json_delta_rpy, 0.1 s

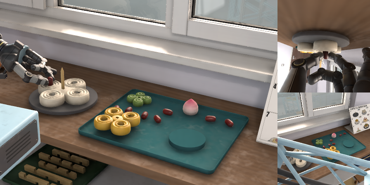R 736 218 67, 7 -86 -50, 100 9 0, 15, tips 0 -13 175, 30 119 161, 0 26 182, -30 -25 119. Camera -548 -597 716, 85 31 -42, 35 -94 2

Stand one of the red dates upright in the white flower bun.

{"arm": {"grip": 0.12, "thumb": {"thumb_x": 0.0, "thumb_y": -1.0, "thumb_z": -0.3}}}
